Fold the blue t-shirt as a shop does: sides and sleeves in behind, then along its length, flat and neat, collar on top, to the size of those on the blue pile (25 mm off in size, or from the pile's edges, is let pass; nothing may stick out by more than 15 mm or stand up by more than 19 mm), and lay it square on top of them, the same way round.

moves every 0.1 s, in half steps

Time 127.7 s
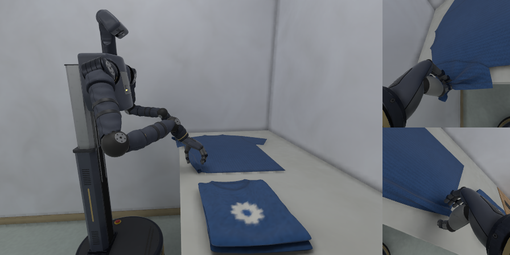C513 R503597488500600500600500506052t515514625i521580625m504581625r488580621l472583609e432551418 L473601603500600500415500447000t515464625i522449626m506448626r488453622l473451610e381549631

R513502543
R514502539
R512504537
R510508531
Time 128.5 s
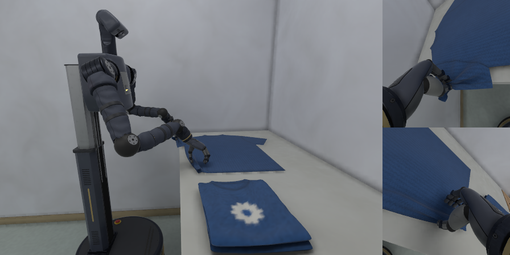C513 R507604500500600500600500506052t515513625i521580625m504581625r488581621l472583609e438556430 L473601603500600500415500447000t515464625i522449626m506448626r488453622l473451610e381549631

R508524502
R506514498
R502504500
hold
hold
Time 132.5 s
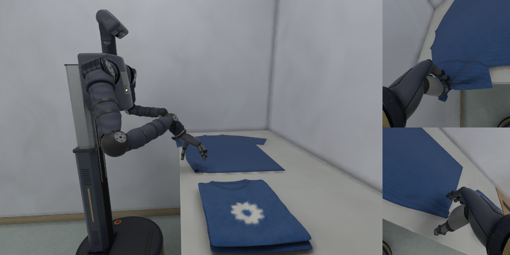C513 R500593486501600500600499506093t515493624i521601626m504601626r488602622l473598606e431550416 L473601603500600500415500447000t515464625i522449626m506448626r488453622l473451610e381549631

R494498460
R496498466
R497500482
R498500494
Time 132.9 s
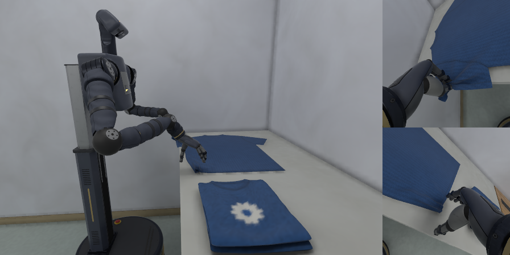C513 R499593479500600500600500506093t515493624i521601626m504601626r488602622l473598606e428547410 L473601603500600500415500447000t515464625i522449626m506448626r488453622l473451610e381549631

hold
hold
R510500501t500504500i500499500m500497500r500496500l500495502
R522502503t500512500i500491500m500489500r500488500l500488504
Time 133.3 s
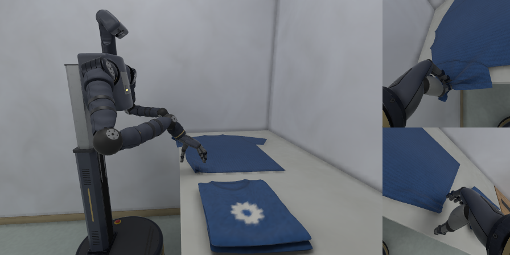C513 R499593479500600500600500506091t515494624i521601626m504600626r488601622l473596607e429547411 L473601603500600500415500447000t515464625i522449626m506448626r488453622l473451610e381549631

R528502504t500512500i500490500m500489500r500488500l500488503
R530504504t500511500i500491499m500489500r500488500l499496500e521498509
R532508506t500511500i500491500m500488500r500489500l499502499
R530512504t500505500i500490500m500495500r500495500l499504498
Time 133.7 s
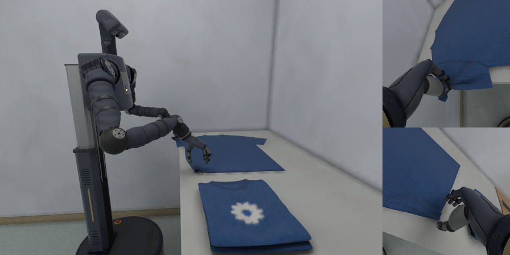C513 R507594480500600500600500506058t515511625i521586626m504583626r488583622l473582611e433547413 L473601603500600500415500447000t515464625i522449626m506448626r488453622l473451610e381549631

R526514504t500503500i500496500m500495500r500496500l499504498
R524514503t500502500i500496500l499504498
R518516503t500503500i500499500r500498500l499500498
R512518501t501515498i500492499m500496499
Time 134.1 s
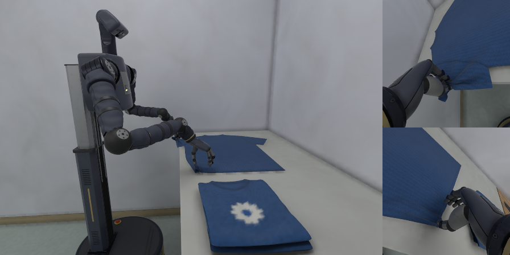C513 R511598481500600500600500506051t515515625i521581626m504580626r488581622l473581611e435548416 L473601603500600500415500447000t515464625i522449626m506448626r488453622l473451610e381549631

R506522500t500505499i500497499m500498499l499501498
R504524500t500497500i501500500m499500500l500501499
R502526500t499492501
R502526500500500500500m500501500
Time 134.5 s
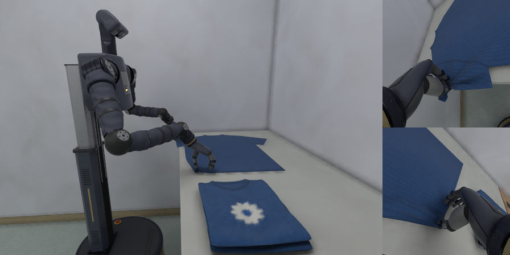C513 R512603481500600500600500506049t515515624i521579625m504579625r488580622l473582609e435550418 L473601603500600500415500447000t515464625i522449626m506448626r488453622l473451610e381549631

R500522500
R500518500
R500512500
hold
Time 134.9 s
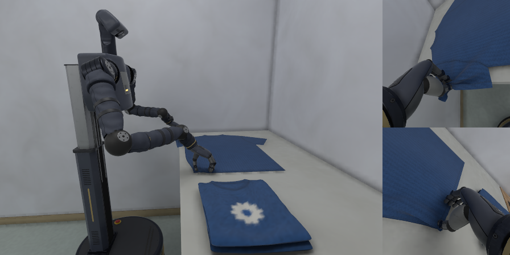C513 R513606481500600500600500506050t515514624i521579625m504579625r488580622l473582609e434551418 L473601603500600500415500447000t515464625i522449626m506448626r488453622l473451610e381549631

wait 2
Ri499500500
R496506498t501494500i499508500m500508501r500506500l500507500
R494506498t501483499i499519499m500519500r500515500l500511499
R494508498t501473498i500529497m500529499r500522500l500515496
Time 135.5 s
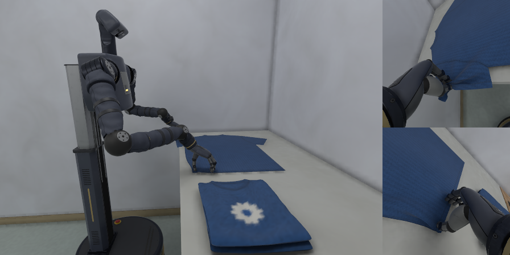C513 R512606481500600500600500506072t515505624i520593625m504591625r488592622l473592608e434551418 L473601603500600500415500447000t515464625i522449626m506448626r488453622l473451610e381549631

R492508500t501472496m500528497l500512495
R490506499t501478494i500507499m500521497l499508496
R492504498t500493497i500496501m500512497
R494502498t499505502i500495502m500503499
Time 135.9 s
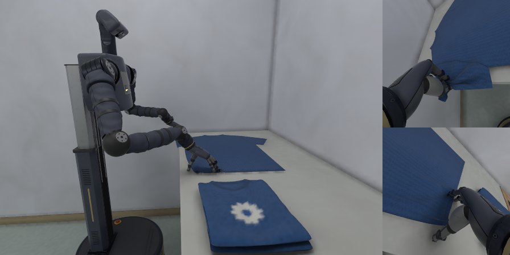C513 R511606481500600500600500506096t516482620i521606624m504617622r488604622l472600605e433551418 L473601603500600500415500447000t515464625i522449626m506448626r488453622l473451610e381549631

R494500500t500508504i500496502m500498501
R494500500t500507503m500491503
R494502500i501496502m500489503
R492502500m500490502
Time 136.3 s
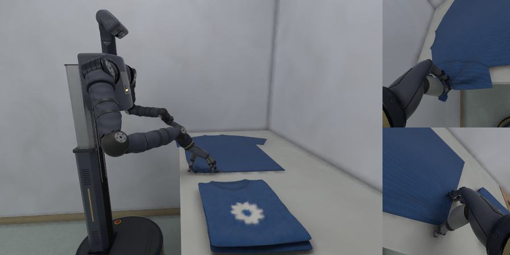C513 R510606481501600500600499506096t516489624i521604625m504610624r488604622l472600605e432551417 L473601603500600500415500447000t515464625i522449626m506448626r488453622l473451610e381549631

R492502500m500491501
R492504500m500493501
R492504500m500494501
R492504498i500502500
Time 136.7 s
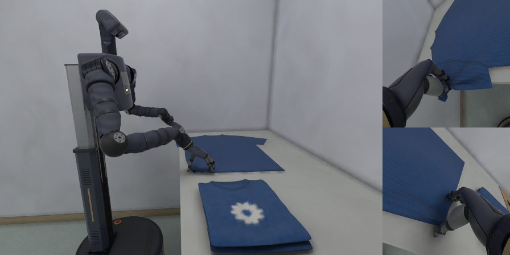C513 R508606481501600500600499506096t516490624i521601626m504603625r488604622l472600605e431551417 L473601603500600500415500447000t515464625i522449626m506448626r488453622l473451610e381549631

R492504498
R492504498i499502499
R492504498
R492504500
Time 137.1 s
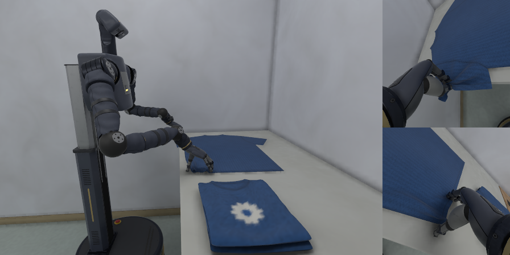C513 R507606480501600500600499506096t516490624i521603625m504603625r488604622l472600605e430551416 L473601603500600500415500447000t515464625i522449626m506448626r488453622l473451610e381549631

Rm500497501
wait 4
R498502498t499508501i500491501m500492500r500494500l500494503
R498498498t499514501i500486501m500488500r500489500l500489505
R498494500t500512500i500488500m500488500r500489500l500489504
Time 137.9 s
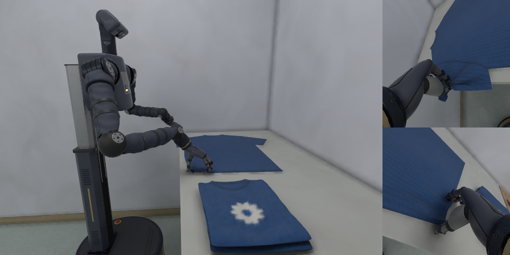C513 R506606480501600500600499506083t515498625i521594626m504597625r488597622l472594607e430551416 L473601603500600500415500447000t515464625i522449626m506448626r488453622l473451610e381549631

R500492500t500509499i500490499m500488500r500489500l501489502
R500488500t500510500i500489500m500488500r500489500l500488500
R500486500t500513500i500488500m500488500r500489500l500489500
R500486500t500512500i500488500m500488500r500488500l500491500
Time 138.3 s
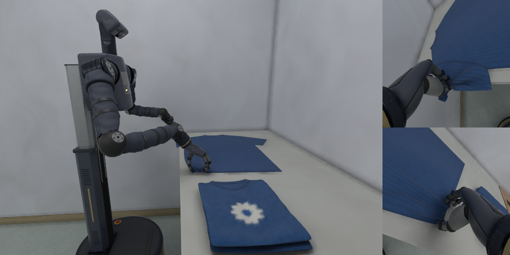C513 R506604480500600500600500506058t515510625i521582625m504583625r488584622l472580609e430550416 L473601603500600500415500447000t515464625i522449626m506448626r488453622l473451610e381549631

R500488500t500510500i500495500m500489500r500488500
R500488500t500503500i500495500m500495500r500495500
R500490500t500503500m500497500r500496500
R498490500t500505499m500498499r500495500l500496500
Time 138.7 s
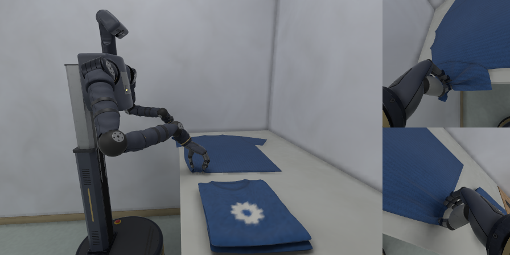C513 R506601480500600500600500506037t515520625i520572625m504572625r488573622l473573610e431550415 L473601603500600500415500447000t515464625i522449626m506448626r488453622l473451610e381549631

R494490500t501520495i500491498m500493498r500493500l500495500
R492490500t500501500i501499500m500499500r500500499l500501500
R490492499m500502501r500503500
R490492499i500504501e500492492
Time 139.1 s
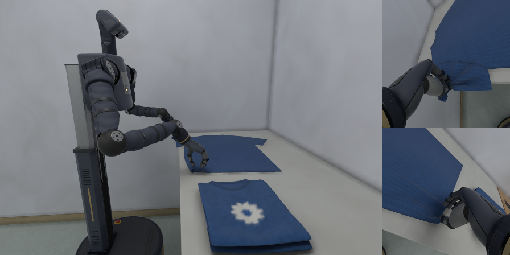C513 R505599480500600500600500506024t515529623i521568625m504568625r488569621l472571610e430549414 L473601603500600500415500447000t515464625i522449626m506448626r488453622l473451610e381549631

R490494499r500501500
R490494499
R488496499
R490496499
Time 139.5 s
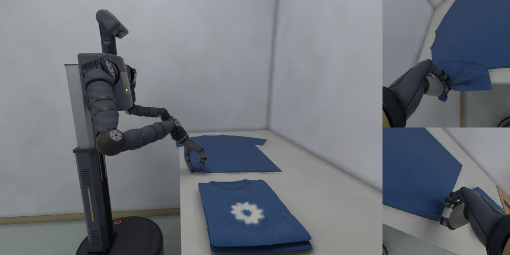C513 R502598480500600500600500506032t515523624i521570625m504570625r488571621l472573610e430548413 L473601603500600500415500447000t515464625i522449626m506448626r488453622l473451610e381549631

R492498500
hold
hold
hold
R494504502
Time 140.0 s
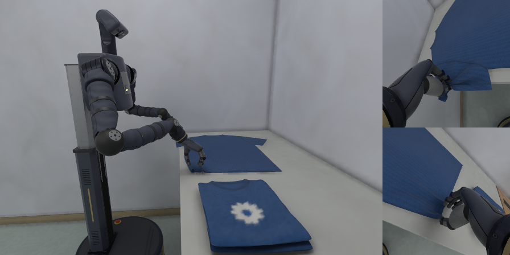C513 R501597480500600500600500506032t515523624i521570625m504570625r488571621l472573610e429548412 L473601603500600500415500447000t515464625i522449626m506448626r488453622l473451610e381549631

R488510503
R486516505
R486518505
R490522503
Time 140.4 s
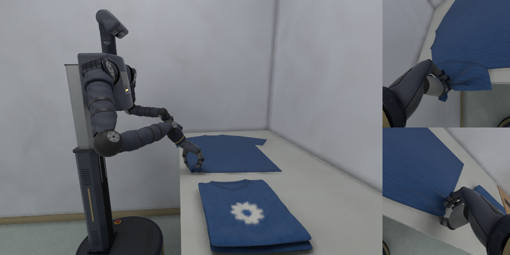C513 R499600481500600500600500506032t515523624i521570625m504570625r488571621l472573610e427549413 L473601603500600500415500447000t515464625i522449626m506448626r488453622l473451610e381549631

R496524502
R498522502
R498518502
R500510500
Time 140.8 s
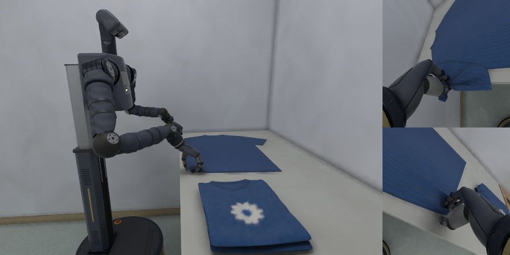C513 R498605481500600500600500506032t515523624i521570625m504570625r488571621l472573610e426551414 L473601603500600500415500447000t515464625i522449626m506448626r488453622l473451610e381549631

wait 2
R500502500
Rt500503500i500498500m500498500r500498500l500498500
Rt500505500i500495500m500495500r500495500l500496500
R504502500t500505500l500496500
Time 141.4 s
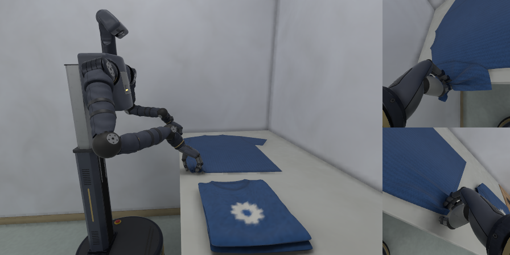C513 R498605481500600500600500506027t515526624i521568625m504568625r488568621l472571610e426551414 L473601603500600500415500447000t515464625i522449626m506448626r488453622l473451610e381549631

R506502500t500505500i500495500m500496500r500495500l500495500
Rt500504500i500495500m500496500r500495500l500494500
R504500500t500504500i500495500m500496501r500495500l500494500
R506502500t500504500i500495500m500496501r500495500l500494500
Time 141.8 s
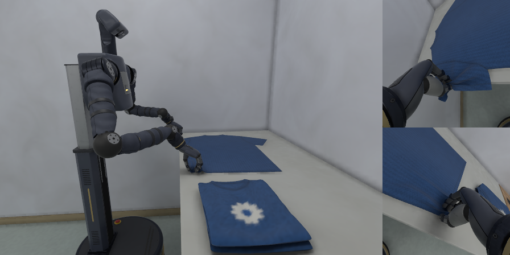C513 R499605482500600500600500506016t515531624i521561625m504562625r488562621l472564610e427551414 L473601603500600500415500447000t515464625i522449626m506448626r488453622l473451610e381549631

R506502500t500504500i500495500m500496500r500495500l500494500
R504502500t500504500i500495500m500495500r500495500l500494500
R504502500t500504500i500495500m500496500r500495500l500494500
R506502498t500505500i500494500m500496501r500495500l500494499
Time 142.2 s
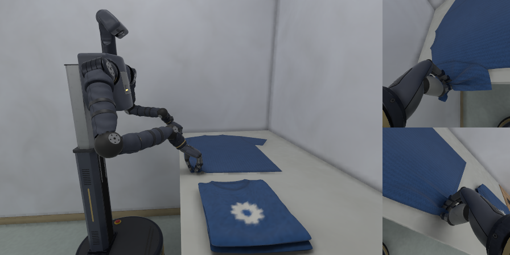C513 R500605482500600500600500506005t515536624i521555626m504556625r488556622l472556610e427551415 L473601603500600500415500447000t515464625i522449626m506448626r488453622l473451610e381549631

Rt500505500i500494500m500496501r500495500l501493499
Rt500506500i500493499m500496501r500495500
R500502500t500507499m500495500r500495500
Rt500508499m500495499r500496500
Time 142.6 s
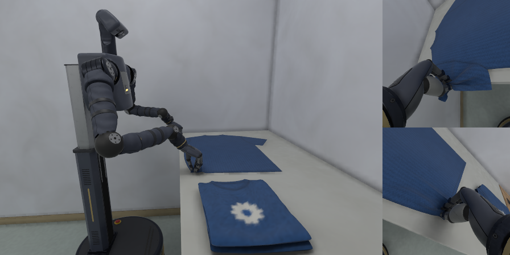C513 R501605482500600500600500506000t515537626i521551626m504551626r488549622l473549609e428551415 L473601603500600500415500447000t515464625i522449626m506448626r488453622l473451610e381549631

Rt501517495i499491497m500497498
Rt503531487i498483493m500494496
Rt505542477i497476488m501490494
hold
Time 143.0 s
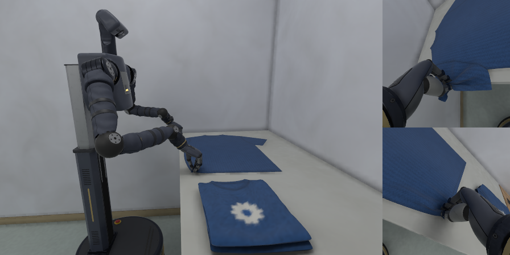C513 R501605482500600500600500506000t515541625i522551626m504549625r488547622l473549609e428551415 L473601603500600500415500447000t515464625i522449626m506448626r488453622l473451610e381549631

hold
R498494498
R496484498
R494478496
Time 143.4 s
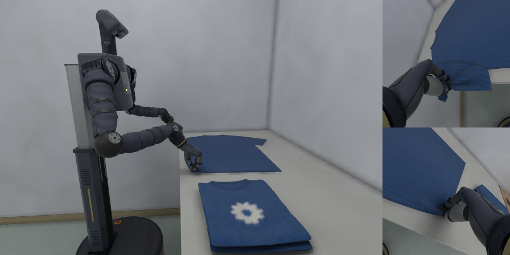C513 R500603481500600500600500506000t515542625i522551626m505549625r488547622l473549609e428551414 L473601603500600500415500447000t515464625i522449626m506448626r488453622l473451610e381549631

R490476495
R486478493
R484482493
R482486493
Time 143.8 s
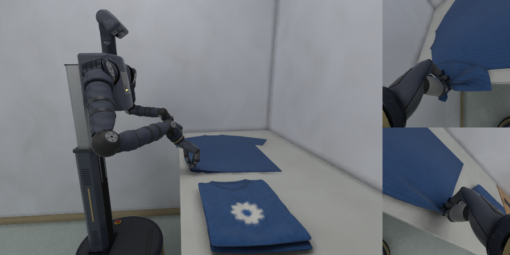C513 R497599480500600500600500506000t515542625i522551626m505549625r488547622l473549609e426549412 L473601603500600500415500447000t515464625i522449626m506448626r488453622l473451610e381549631

R482490493
hold
R496500498
hold
R500500500
hold
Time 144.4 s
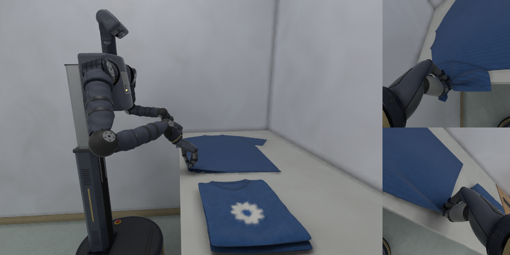C513 R495598479500600500600500506000t515542624i522551626m505550625r488547622l473549609e425548410 L473601603500600500415500447000t515464625i522449626m506448626r488453622l473451610e381549631

hold
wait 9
Le496506494
Le484522469
Le473536444
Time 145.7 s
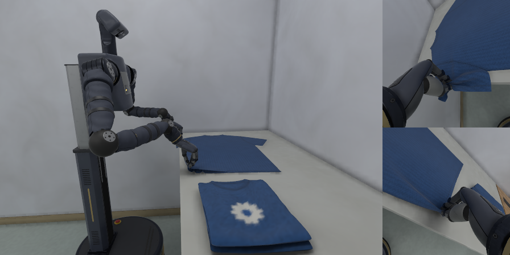C513 R496598479500600500600500506000t515542624i522551626m505550625r488547622l473549609e425548410 L473601603500600500415500447000t515464625i522449626m506448626r488453622l473451610e380551628

Le470540432
Le474540426
L500500500e479538423
Le483534419
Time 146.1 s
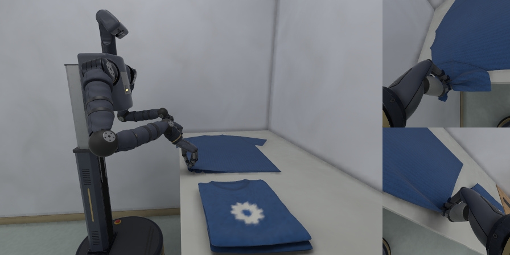C513 R496598479500600500600500506000t515542624i522551626m505550625r488547622l473549609e425548410 L473601603500600500415500447000t515464625i522449626m506448626r488453622l473451610e374559613

Le487530417
Le491528415
Le497524424
hold
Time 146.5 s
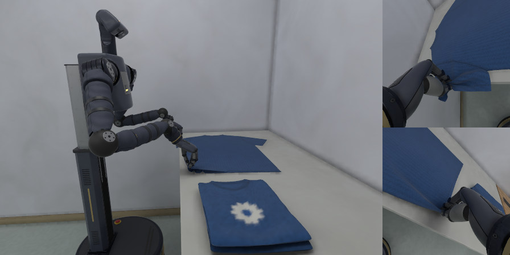C513 R495598479500600500600500506000t515542624i522551626m505550625r488547622l473549609e425548410 L473601603500600500415500447000t515464625i522449626m506448626r488453622l473451610e372565595

Le499504484
hold
hold
hold
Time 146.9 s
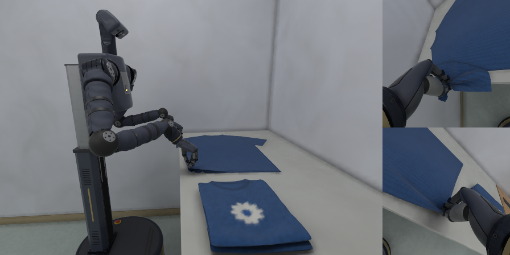C513 R496598479500600500600500506000t515542624i522552626m505550625r488547622l473549609e425548410 L473601603500600500415500447000t515464625i522449626m506448626r488453622l473451610e372566593

R498500500 L492500500500502500500
R496500500 L484498499500504500500
L478498501500504500500
R494500502 L474498500500506500500
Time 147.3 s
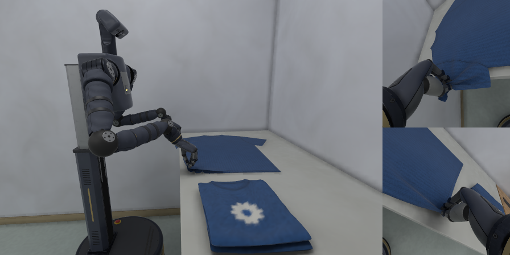C513 R495598479500600500600500506000t515543624i522551626m505550625r488547622l473549609e425548410 L469601603500600500414500450000t515464625i522449626m506448626r488453622l473451610e369565594

R494500502e502496496 L472498500500506500500
R494500502 L472498500500506500500
L476498503
R496502500 L480498501500504500500
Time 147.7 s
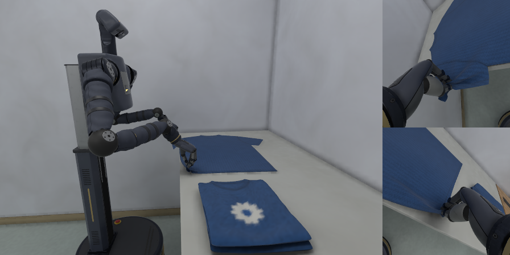C513 R494598480500600500600500506000t515543624i522551626m505550625r488547622l473549609e425548410 L464601603500600500412500453000t515464625i522449626m506448626r488453622l473451610e362561596

hold
L496500500
hold
hold
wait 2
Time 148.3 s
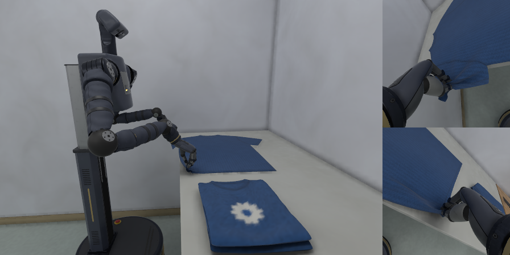C513 R494598479500600500600500506000t515543624i522551626m505550625r488547622l473549609e425548410 L463601603500600500411500454000t515464625i522449626m506448626r488453622l473451610e361560596

R500498502500500502500 L504486500500504502500
R502498502500500504500 L510472501498508504500
R502498500500500504500 L516462503498510504500
R502498500500500506500 L518460503498510504500
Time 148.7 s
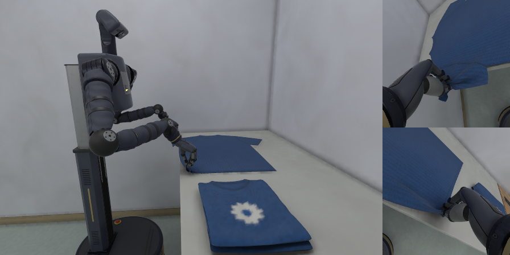C513 R494598480497600500600503506000t515543624i522552626m505550625r488547622l473549609e425548410 L465595603498600499409498459000t515464625i522449626m506448626r488453622l473451610e364561600

R504496500500500506500 L520456503498512506500
R506494500500500506500 L524456501498514506500
R508492500500500506500 L532456502498514506500
R510490501500500506500 L538456502498514506500
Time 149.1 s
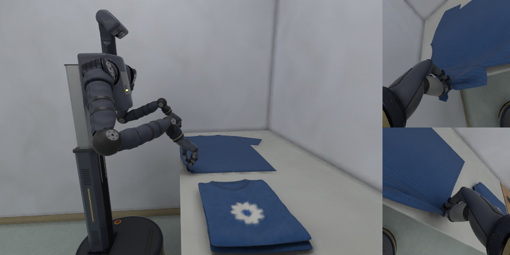C513 R495597480493600500600507506000t515543624i522552626m505550625r488547622l473549609e428547411 L471585603494600498405493468000t515463625i522449626m506448626r488453622l473451610e374562608

R516486501500500506500 L544454503498514506500
R520484501500500506500 L550456503498514506500
R524486501500500506500 L558462506498512506500
R526488502500500506500 L562468506498512506500
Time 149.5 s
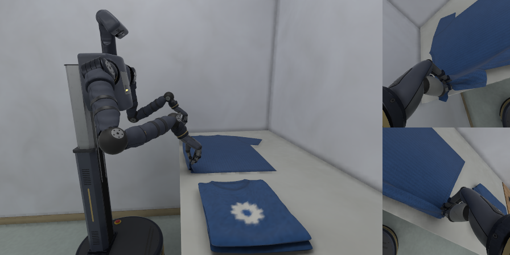C513 R499594480488599500599512506000t514543624i522552626m505551626r488547622l473549609e432547412 L482576604489599497403489477000t516463625i522449626m506449626r488453622l473451610e392562615

R528490500500500506500 L566472504500514506500
R526492502500500506500t506536479 L570478504500514506500
R526494502500500506500 L572484504498514506500
R528496502500500506500 L574488505498514506500
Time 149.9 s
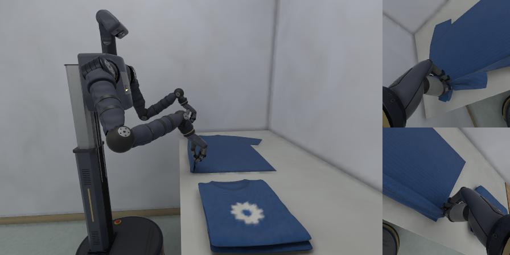C513 R505592480483599499598517506000t514543624i522552626m505551626r488547622l473549609e438546415 L497572605483599498402483488000t516463625i522449626m506449626r488453622l473451610e411559618

R528500502500500506500 L572496504500514504500
R528500502500500504500 L570504504500514504500
R526502502500500504500 L568510504500512504500
R524506501500500506500 L566514504500512504500
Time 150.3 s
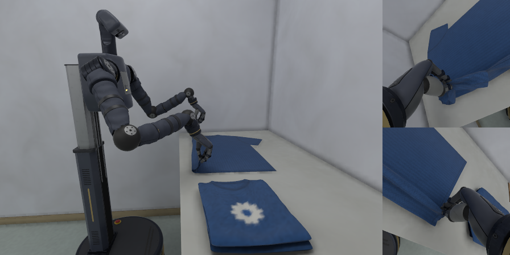C513 R511593481479598499598521506000t514544624i522552626m505551626r488547622l473549609e442546419 L512573606479598499402479498000t516463625i522449626m506449626r488453622l473451610e426555618

R522508501500500506500 L560518504500512504500
R520508501500500504500 L556520503500512504500
R518508501500500504500 L550522501500510504500
R518508501500500504500 L544524503500510504500
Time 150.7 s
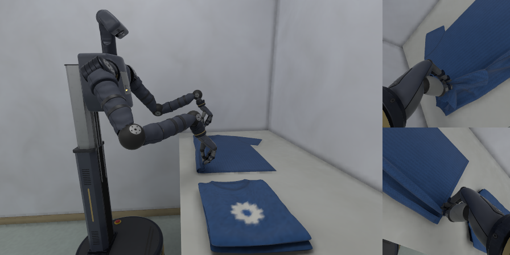C513 R514594481476597499597524506000t514544624i522552626m505551626r488547622l473549609e446546422 L523577607475597501403475505000t516463625i522449626m506449626r488453622l473451610e437550616

R516510501500500504500 L538528502502510502500
R512512501 L534530502502508502500
R510510503500500502500 L530528502500508502500
R510508501 L524522501500506502500
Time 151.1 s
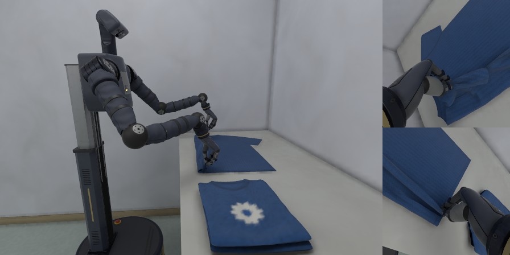C513 R518597481473596499596527506000t514544624i522552626m505552626r488547622l473549609e448546424 L531584607473596503405472512000t516463625i522449626m506449626r488453622l473451610e443547613

R506504500500502502500 L512514499
L504504500
hold
hold
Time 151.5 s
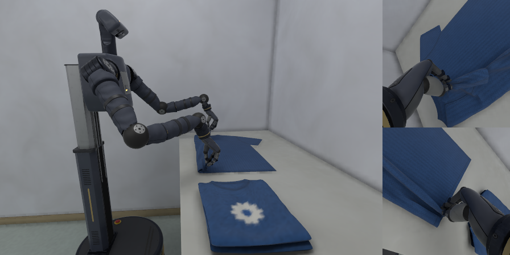C513 R518597481473596499596527506000t514544624i522552626m505552626r488547622l473549609e448546425 L532585607473596504405472513000t516463625i522449626m506449626r488453622l473451610e445547612

hold
hold
hold
hold
hold
hold
hold
hold
L500500500
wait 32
R500502500500500496500 L502506500500504496500
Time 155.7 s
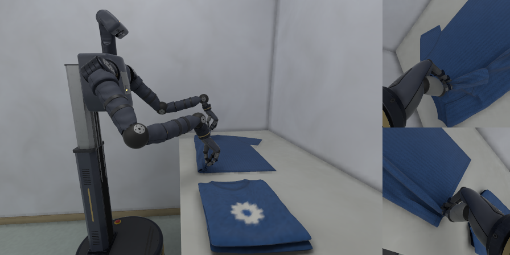C513 R518597481473596499596527506000t514544624i522552626m505552626r488547622l473549609e448546425 L532585607473596504405472512000t516463625i522449626m506449626r488453622l473451610e445547612

R502506500500500492500 L504512500498506494500
R502510498501500490500 L506518500499508490500
R502510500501500488500 L506522500499510488500
R502512500501500486500 L506526500497512488500
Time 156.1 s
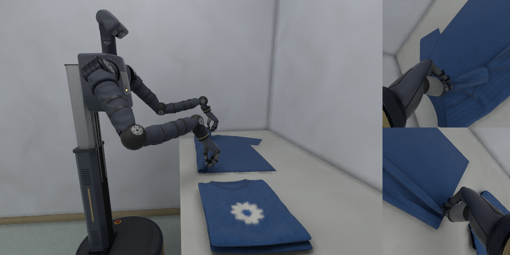C513 R519599481479598499598521506000t514544624i522552626m505552626r488547622l473549609e446548424 L534589607479598504404479518000t516463625i522449626m506449626r488453622l473451610e443548612

R500512500501500484500 L506530502497512488500
R500512498501500484500 L506534502497510486500
R498512500501500484500 L504534500497506484500t504460479
R498512500501500486500e485502491 L502536500497504484500
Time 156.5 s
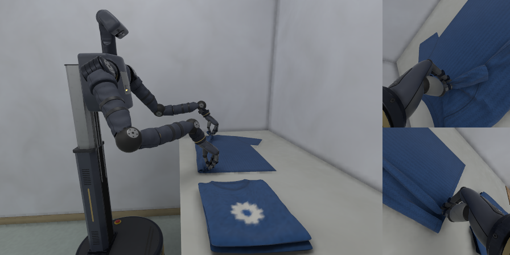C513 R519602481491600500599509506000t514544624i522552626m505552626r488547622l473549609e442549422 L535596607489599503404489525000t517463625i522448626m506449626r488453622l473451610e439551612

R498510500501500486500 L502534500495504484500
R498508500501500488500 L502532500497504488500
R498508500500500492500 L500526500499502490500
R500504500500500494500 L500514502
